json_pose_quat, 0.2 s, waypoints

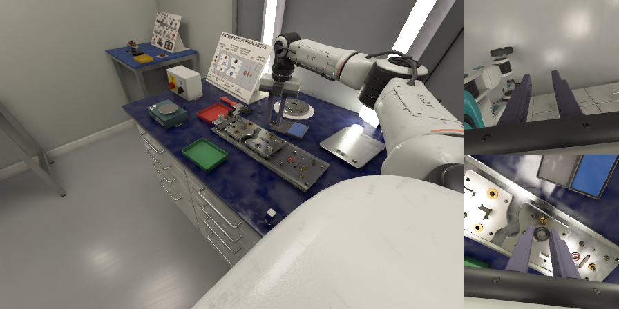R 477 -598 106, 0 0 -100, -92 -39 0, 27. L 351 238 204, 0 0 -100, 100 -3 0, 35. Base. Head -43 43. Camera 131 -57 512, 53 -50 -68, -68 -73 0
{"right": {"position": [0.477, -0.598, 0.106], "rotation": [0.002, -0.834, 0.552, 0.000], "gripper": 0.027}, "left": {"position": [0.351, 0.238, 0.204], "rotation": [0.002, 0.716, 0.698, 0.000], "gripper": 0.035}, "base": [0.000, 0.000, 0.000], "head": [-0.751, 0.751]}

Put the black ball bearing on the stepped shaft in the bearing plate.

{"right": {"position": [0.477, -0.598, 0.102], "gripper": 0.022}, "head": [-0.753, 0.750]}
